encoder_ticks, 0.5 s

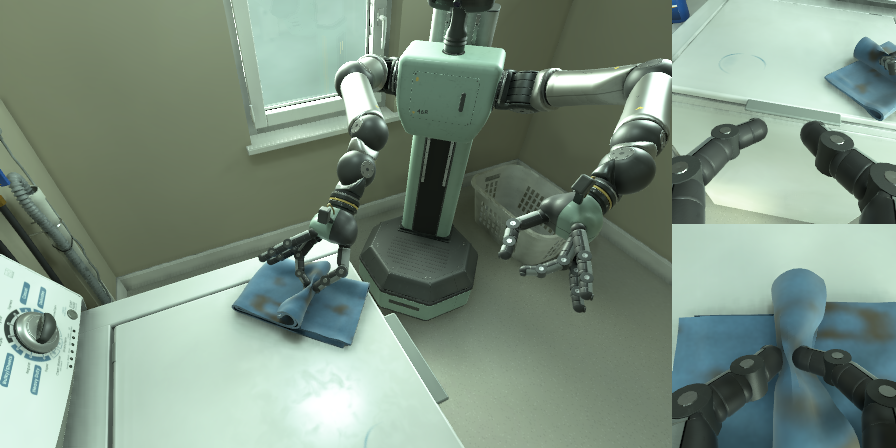R joints 110 -2 -125 36 -47 0 -135, 911 -91 981, 81 -7 -58, 0 -99 11, 4, tips 0 -9 143, 23 104 128, 0 13 142, -23 103 129. L joints 126 42 -130 72 -9 24 -158, 827 236 1086, 73 -56 -38, -61 -79 0, 22, tips 0 20 145, 23 -103 129, 0 -19 147, -23 -101 131. Torso joints 538. Camera 1307 128 1537, -68 -29 -67, -37 93 -3
3304,2022,628,2458,1517,2045,513,4,0,-9,143,23,104,128,0,13,142,-23,103,129,3482,2531,571,2867,1949,2318,254,22,0,20,145,23,-103,129,0,-19,147,-23,-101,131,538

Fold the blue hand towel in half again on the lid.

3296,2011,622,2449,1517,2042,513,0,0,7,134,23,104,128,0,-3,136,-23,105,127,3482,2531,571,2867,1949,2318,254,22,0,21,145,23,-102,128,0,-19,147,-23,-104,128,538
